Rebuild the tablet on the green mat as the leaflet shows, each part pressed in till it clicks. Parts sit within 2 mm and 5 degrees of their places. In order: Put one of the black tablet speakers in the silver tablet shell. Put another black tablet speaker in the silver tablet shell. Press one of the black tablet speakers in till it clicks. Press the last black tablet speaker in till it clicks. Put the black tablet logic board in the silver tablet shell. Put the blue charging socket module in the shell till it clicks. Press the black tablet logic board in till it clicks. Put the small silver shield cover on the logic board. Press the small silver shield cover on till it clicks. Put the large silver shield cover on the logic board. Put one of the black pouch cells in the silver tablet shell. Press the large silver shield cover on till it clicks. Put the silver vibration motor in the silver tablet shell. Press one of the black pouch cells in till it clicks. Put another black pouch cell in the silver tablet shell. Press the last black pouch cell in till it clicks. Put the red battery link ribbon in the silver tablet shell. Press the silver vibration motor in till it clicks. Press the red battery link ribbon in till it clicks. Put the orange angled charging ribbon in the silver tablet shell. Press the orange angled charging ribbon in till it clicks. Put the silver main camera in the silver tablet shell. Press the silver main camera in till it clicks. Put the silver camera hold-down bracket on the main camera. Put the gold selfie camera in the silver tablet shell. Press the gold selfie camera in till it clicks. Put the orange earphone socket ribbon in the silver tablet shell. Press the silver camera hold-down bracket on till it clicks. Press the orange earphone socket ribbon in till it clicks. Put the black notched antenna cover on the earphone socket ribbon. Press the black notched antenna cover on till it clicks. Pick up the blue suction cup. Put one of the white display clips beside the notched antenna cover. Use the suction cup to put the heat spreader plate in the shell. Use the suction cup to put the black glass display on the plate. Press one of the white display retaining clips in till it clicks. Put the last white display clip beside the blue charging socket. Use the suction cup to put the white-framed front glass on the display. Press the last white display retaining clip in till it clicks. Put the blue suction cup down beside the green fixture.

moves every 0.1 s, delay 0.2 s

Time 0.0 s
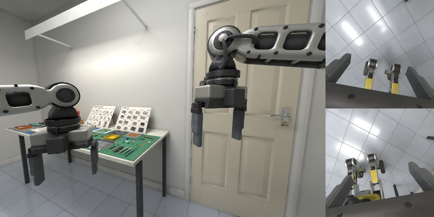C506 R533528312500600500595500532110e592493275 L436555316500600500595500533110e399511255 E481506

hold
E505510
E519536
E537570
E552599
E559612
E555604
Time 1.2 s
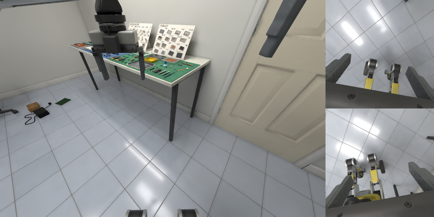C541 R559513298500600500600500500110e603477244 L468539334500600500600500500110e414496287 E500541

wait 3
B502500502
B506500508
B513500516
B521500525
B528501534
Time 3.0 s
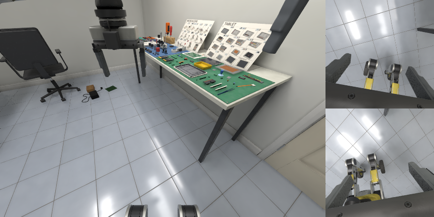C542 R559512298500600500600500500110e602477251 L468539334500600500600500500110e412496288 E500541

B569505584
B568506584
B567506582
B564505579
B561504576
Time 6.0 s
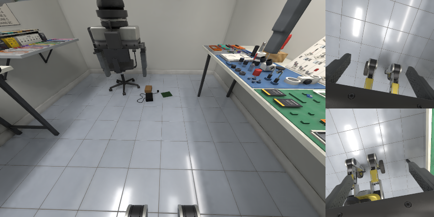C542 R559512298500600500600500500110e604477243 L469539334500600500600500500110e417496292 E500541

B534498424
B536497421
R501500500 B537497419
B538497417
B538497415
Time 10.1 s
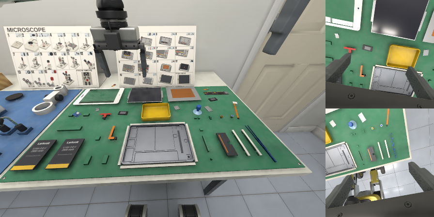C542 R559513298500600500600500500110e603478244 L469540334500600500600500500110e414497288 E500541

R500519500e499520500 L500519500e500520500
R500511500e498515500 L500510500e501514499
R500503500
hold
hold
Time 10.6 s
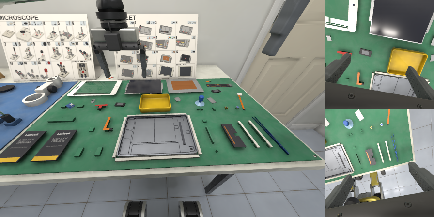C542 R559512298500600500600500500110e603477244 L469539334500600500600500500110e414496288 E500541

hold
L499501499500500500460
L496499492500500500460
L492497482501499500460
L487494471502499500463
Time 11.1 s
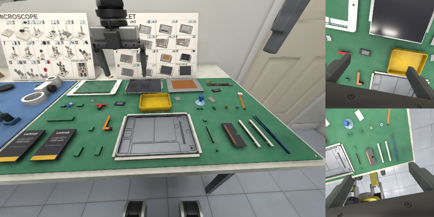C542 R559512298500600500600500500110e603477244 L468539333500600500600500500083e413496287 E500541

L483491462502499500500
L480490456502499500500e468496472
L479490452502499500500e468497469
L478490451502498500500e469500468
L478490451502498500500e471502468
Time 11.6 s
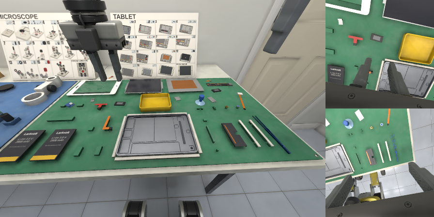C542 R559512298500600500600500500110e603477244 L460535315500600504600500502033e398494275 E500541

L478490452e474504468
L480490455501499500500
L484493465501499501500
L489495476
L494497488
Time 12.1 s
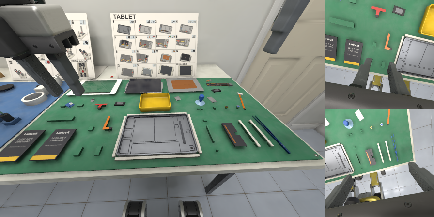C542 R559512298500600500600500500110e603477244 L449530291500600509600499504033e385496259 E500541

hold
hold
L501500500500500500500
hold
R501500500 L500500500
R503499499500501500500
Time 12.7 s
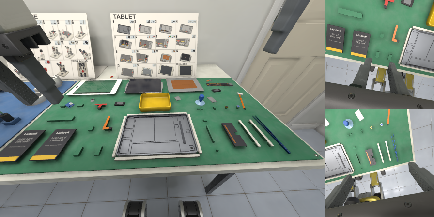C542 R559512298500600500600500500110e603477244 L447529286499600509600500505033e383497257 E500541

R506499499501503501500
R509498498502504502500e505502491
R512498497502505502500e506503488
R514497496502506502500e508504487
R517498496502507503500e509507486
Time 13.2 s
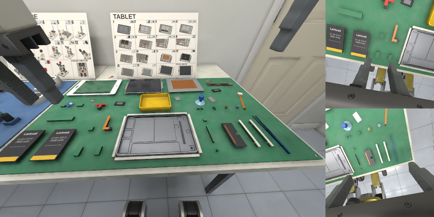C542 R563512297498600502600502495110e605478241 L447529286499600509600500505033e383497257 E500541

R519498494503508504500e511509483
R520499493503508505500e512511482
R522499492503509505500e513512481
R523501492502509506500e514515481
R522503491502509507500e514518481
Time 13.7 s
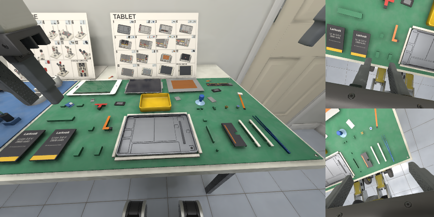C542 R573511294491599508597511480110e611484232 L447529286499600509600500505033e383497257 E500541

R521505491502509508500e515522481
R520507491503509509500e515525483
R519509492502508510500e515527485
R516511493501507510500e514528488
R512513495501505511500e514531491
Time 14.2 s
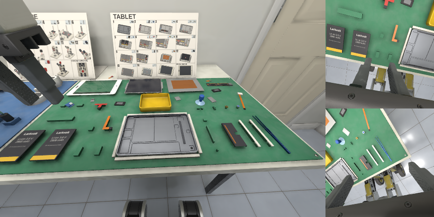C542 R584514289477596515590527466110e619496222 L447529286499600509600500505033e383497257 E500541

R508515497501504511500e513533495
R504516499500502511500e512533500
R499516500500500511500e511534505
R494515502500499510500e509532509
R489514505500497509500e507529513
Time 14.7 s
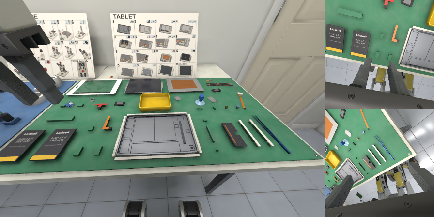C542 R588521288460590518581544461110e625510220 L447529286499600509600500505033e383497257 E500541

R484513507499495508500e506528520
R480512507499494507500e505525525
R476510508499492505500e502522528
R473506508499491504500e500518531
R471504507499490502500e498511533 Le499499500
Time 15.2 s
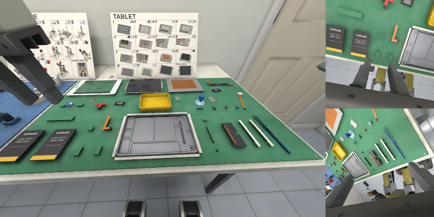C542 R578528291445582513576556468110e629528232 L447529286499600509600500505033e383497257 E500541

R470502506500490499500e496505532 Le500501500
R468501504501490497500e493500533
R468500503501490496500e492495533 Le500500500
R469499501501490494500e490490531
R471498500501491492500e490485528
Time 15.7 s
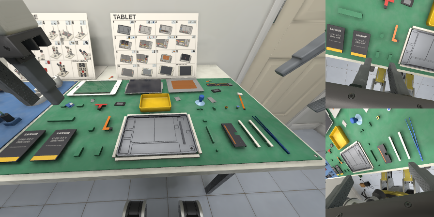C542 R562530294445584502582554482110e626530249 L447530286499600509600500505033e383497257 E500541

R473499499502492491500e488483527
R475499498502493491500e488481523
R477499497503493490500e486477521
R481499496503494489500e487475516
R484500496503496488500e486473513
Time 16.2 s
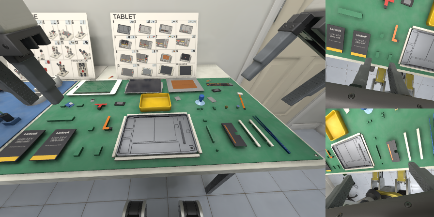C542 R548529293460592498592540497110e620520263 L447529286499600509600500505033e383497257 E500541

R487501496503497488500e487475510
R489501497504497489500e487476507
R491500497504498489500e488477505
R493500498504499490500e488477503
R495500498503500491500e490480501
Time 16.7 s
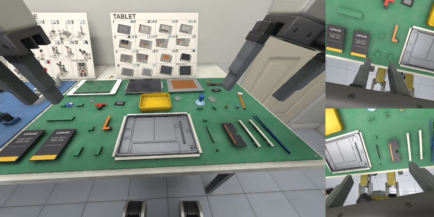C542 R541529291481598502598519505110e613506269 L447529286499600509600500505033e383497257 E500541

R497501498503500492500e490482500
R498501499503500493500
R499500499503500494500e493487499
R499500500502500495500
R499500500501500497500
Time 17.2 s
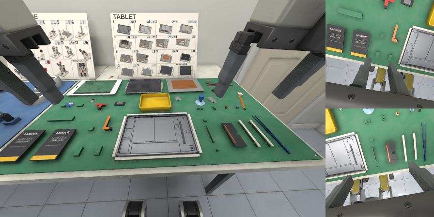C542 R540529291496600507600504505110e608498269 L447529286499600509600500505033e383497257 E500541

R500500500500501498500e497495498
hold
hold
hold
R500501501500500500460 L500501501500499500491
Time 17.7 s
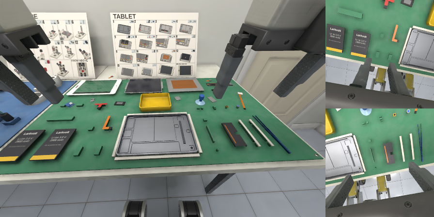C542 R539529291500600508600500504110e606495268 L447529286499600509600500505033e383497257 E500541

R503505509500505500460 L501504506500493500500
R506509519500512500460 L503509513499487500500
R510515531499520500460 L505516521498478499500
R512520540498526500466 L506521527498471499500e509496513
R514524547498531501500 L507524532499466499500e512494515
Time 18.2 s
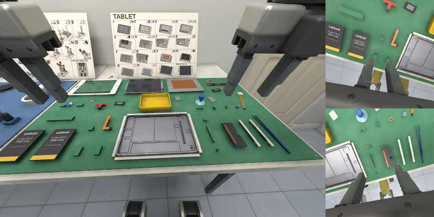C542 R542533298501600508599500488031e607497270 L448533291498600507597500523024e385497260 E500541

R515525550499533501500 L508525534499464499500
R516526552499534501500e493507513 L509526535499463499500
R515526552499534501500 L509526536499462498500
R515526552500535501500 L509526536499462498500
R515526552500534501500 L508526536499463498500
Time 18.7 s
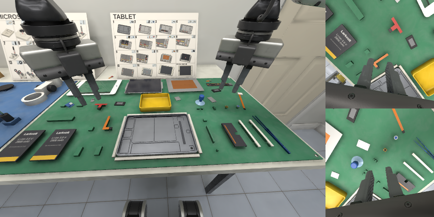C542 R550546324502600502575500434024e603502277 L453546309497600502562500578024e393495270 E500541

R515525551500533502500 L509525534500464498500e518502519
R514524548500531502500 L508523532501466498500e517502517
R510518538500524501500 L507518526501473498500e514502514
R506512526501516501500 L505513518500482498500
R503505513501509501500 L503506508500491499500
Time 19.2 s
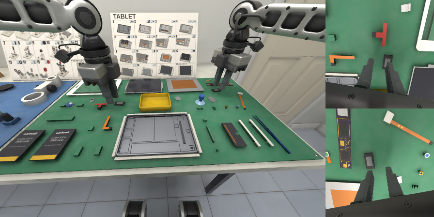C542 R557559349501600500528499404024e594508288 L457559326499600500505500600024e402497280 E500541

hold
L500499500501500500500
R499500500
hold
L500500500
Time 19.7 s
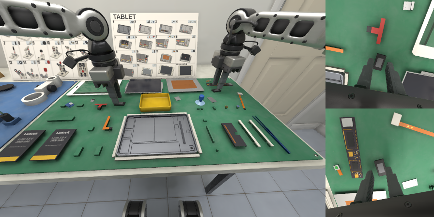C542 R558560352500600500521500402024e593509289 L457560328500600500497500600024e403497281 E500541

R501504499500498500500 L501504500500501500500
R502510498500496499500 L502510500500504500500
R502513498500496499500 L503513500500505500500
R501510499 L502510500
R501506500 L500505500
L500502500
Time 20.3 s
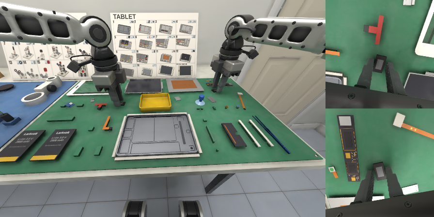C542 R558564352501600500525500403024e594511289 L458565328500600500502500600024e403499283 E500541

hold
hold
R500500500500500500493 L500500500500500500493
hold
hold
hold
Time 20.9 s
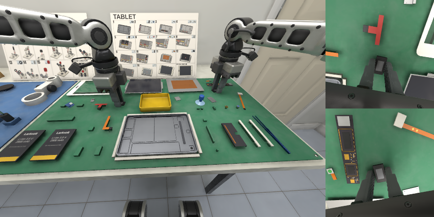C542 R558565352501600501525500403019e594511289 L458565328500600500502500600019e403499283 E500541

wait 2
L500493500
L500486499500501500500
L502486495500505500500
L504491490499510500500
L507494482497517500500
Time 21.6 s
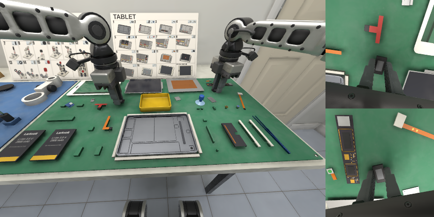C542 R558565352501600500525500403019e594511289 L458561327500600500505500600020e403498282 E500541

L510495476496523501500e501496498
L512497471497528501500e502496498
L512498469497531502500e502497499
L512499467496532502500e503498501
L513499467496531503500
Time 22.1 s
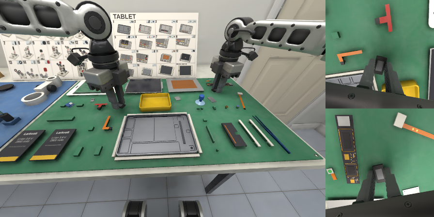C542 R558565352501600500525500403019e594511289 L463558315497600496547505588020e403496281 E500541

L512500468496531503500
L512500469497531503500
L512500469497531503500
L512500469498531504500
L511503470498530504500e515493505
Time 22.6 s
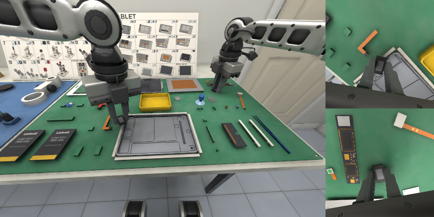C542 R558565352501600500525500403019e594511289 L470558298488599494587513548020e407495283 E500541

L510505473499527503500e515493505
L508506480499521502500e512497505
L505506487499514502500
R500500500 L503504494499507501500
L501501498
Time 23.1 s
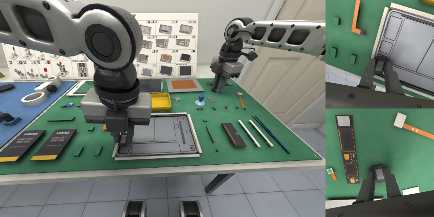C542 R558565352501600500525500403019e594511289 L475561285481598499598519506020e414492286 E500541

hold
hold
L499503500500499500500
L499505500
L499506500501499500500
L499504501
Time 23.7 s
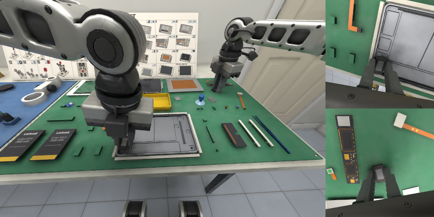C542 R558565352501600501525500403019e594511289 L475562285481598499598519505020e415493286 E500541

L500503500
L500501500
hold
hold
L500500500500500500504
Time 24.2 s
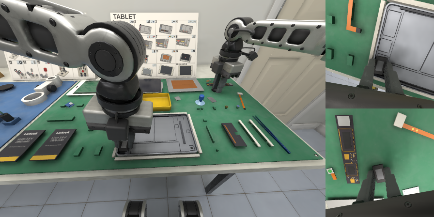C542 R558565352501600501525500403019e594511289 L474563285481598500598519505020e415493286 E500541

hold
L500499500
L500497500
L500496500500499497500
L500498500501500492500
L500500500501501488500
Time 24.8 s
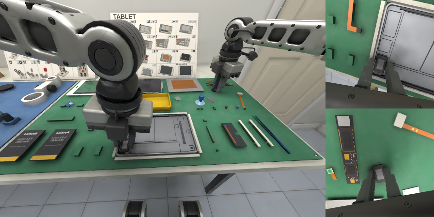C542 R558565352501600500525500403019e594511289 L474562285481598500598519506024e413493286 E500541

L500500500500500487500
L500500500500500490500
L500500500500500495500
hold
hold
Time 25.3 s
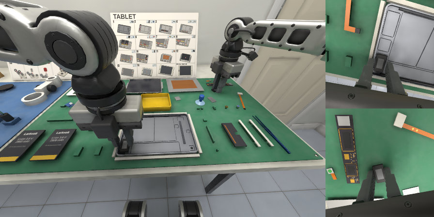C542 R558565352501600501525500403019e594511289 L474562285500600501600500505024e403498282 E500541

L500500500500500500476
hold
hold
hold
L500502500
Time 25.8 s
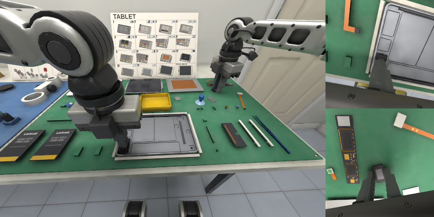C542 R558565352501600500525500403019e594511289 L474562285500600500600500505000e403498282 E500541

L501506500500501500500
L501507499
hold
L500503500499501500500
L500503500499502500500
L500503500500503500500
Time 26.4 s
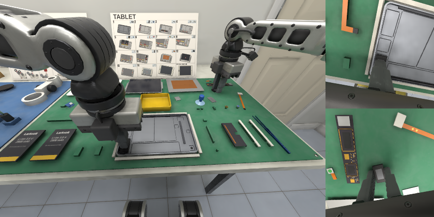C542 R558565352501600501525500403019e594511289 L475563285500600501600500504000e403499283 E500541

hold
L500506500
L500511500
L500513500
L500513500499502500500
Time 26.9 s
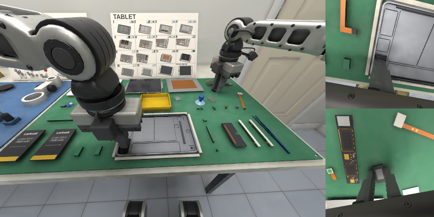C542 R558565352501600501525500403019e594511289 L475564285500600501600500502000e403499283 E500541

hold
L500513500499502500500
L500510500
L500506500
L500503500
hold
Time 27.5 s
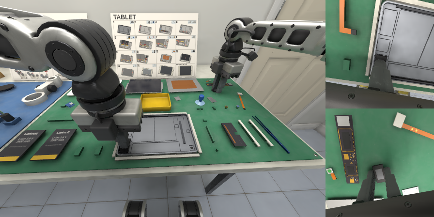C542 R558565352501600501525500403019e594511289 L475564285500600500600500500000e403500283 E500541

hold
R500493500 L500495500e500494497
R499486499501499500500 L500489500500499500500
R492484495501496500500 L495487504500494500500
R483488490501492500500 L488491508500487500519
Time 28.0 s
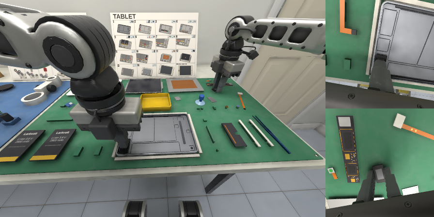C542 R558562351501600501526501403019e594510288 L475561285500600500600500500000e403498282 E500541

R469489484501486500500e496490498 L479495513500478500500
R460488478502481501500e495488498 L473498517500471500500
R453487474502478501500 L468500521500466500500
R451487473502477502500 L465500522500463500500
R448492471502476503500 L464500523500462500500
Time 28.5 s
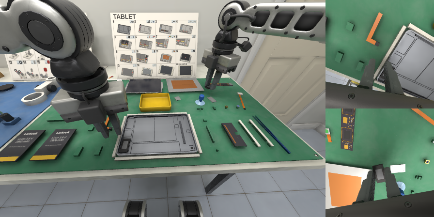C542 R544556344500600504547504412019e593506288 L465559291501600500594500535019e396499276 E500541

R447497470502476503500 L464500523500462501500
R446500469502475503500 L465501523500462501500e485506483
R445501469502475503500 L465500523500462500500e487506484
R445503469501475503500 L465500523501462500500e489507486
R446505469501475503500 L464500523500462501500e491507489
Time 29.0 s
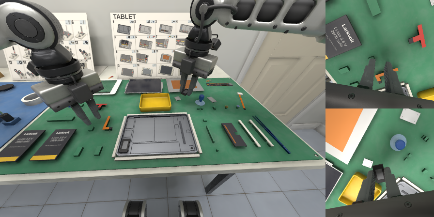C542 R513553326492599507583510445019e583502292 L444559304501600500542500591019e384505265 E500541

R446507469501475504500e468500510 L464500523500462501500e492506491
R447508469500475504500e465501510 L464500523500462501500e494505493
R449510470500477504500 L464501522500462501500e496504495
R454512473500479503500 L465501523500463500500e497503497
R465512479500484502500 L467500522501464500500e499502499
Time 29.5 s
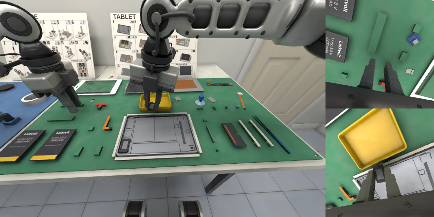C542 R485557310484599503598516487019e565503297 L425559317500600500473501596019e380508260 E500541

R476510486500489502500 L468501520500466501500e500501501
R488507493 L476503516500474501500e501501502
R497503498500498501500 L484505511500483500500
L492504505501491500500
hold
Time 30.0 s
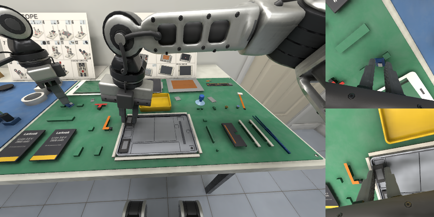C542 R474561303482598500598518505019e556505299 L411560326501600500428501569019e380509261 E500541

hold
hold
R500502502500501500500
R499504503499502500500
R499504502
R500504500
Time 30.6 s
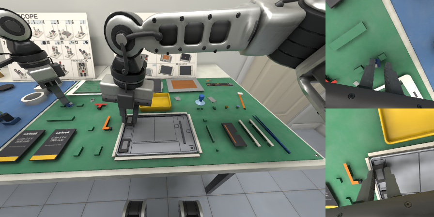C542 R474562304481598500598519504019e556506299 L410560326501600500426500567019e380509261 E500541

hold
hold
hold
R500500500500500500504
hold
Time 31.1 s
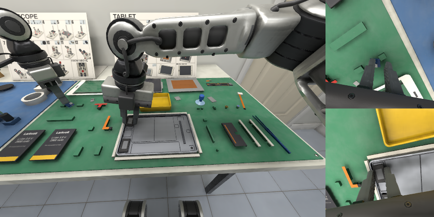C542 R474563304481598499598519503019e556507299 L410560326501600500426500567019e380509261 E500541

R500499500
R500497501
R500496501500500497500
R500498500500500492500
R500500499501500488500
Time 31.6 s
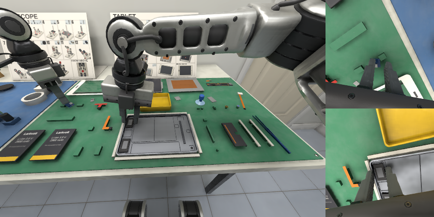C542 R474562304483598499598517503023e555506299 L410560326500600500426500567019e379509260 E500541

R500500499501500487500
R500500500501499490500
hold
R500500500500500499500
hold
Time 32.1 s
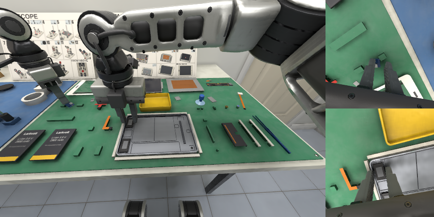C542 R474562304500600500600500504023e546503298 L410560326501600500426500567019e380509261 E500541

hold
R500500500500500500476
hold
hold
hold
R500503499
